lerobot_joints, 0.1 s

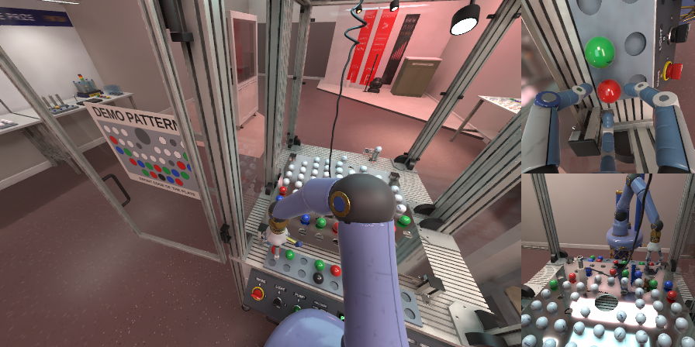R joints -21 35 19 114 -23 32 -82, 407 251 56, 4 0 -100, -74 67 -3, 53, tips 0 -35 147, 30 17 147, -30 17 146. Torso joints 543. Base. Head 20 39. Camera 20 180 779, 73 27 -63, 34 -94 0
{"j1.pos": -21.0, "j2.pos": 35.3, "j3.pos": 19.1, "j4.pos": 114.3, "j5.pos": -23.3, "j6.pos": 32.1, "j7.pos": -81.7, "grip.pos": 38, "thumb_x.pos": 0.0, "thumb_y.pos": -34.8, "thumb_z.pos": 146.7, "index_x.pos": 29.9, "index_y.pos": 17.3, "index_z.pos": 146.7, "middle_x.pos": -30.2, "middle_y.pos": 17.3, "middle_z.pos": 146.4, "t1.pos": 542.8, "forward.pos": 0.0, "left.pos": 0.0, "turn_left.pos": 0.0, "pan.pos": 20.1, "tilt.pos": 39.0}

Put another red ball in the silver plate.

{"j1.pos": -22.4, "j2.pos": 37.1, "j3.pos": 17.2, "j4.pos": 114.8, "j5.pos": -24.0, "j6.pos": 29.5, "j7.pos": -80.9, "grip.pos": 31, "thumb_x.pos": 0.0, "thumb_y.pos": -30.4, "thumb_z.pos": 146.7, "index_x.pos": 25.2, "index_y.pos": 14.4, "index_z.pos": 146.7, "middle_x.pos": -26.4, "middle_y.pos": 15.4, "middle_z.pos": 146.4, "t1.pos": 542.7, "forward.pos": 0.2, "left.pos": 0.1, "turn_left.pos": 0.0, "pan.pos": 20.0, "tilt.pos": 39.0}
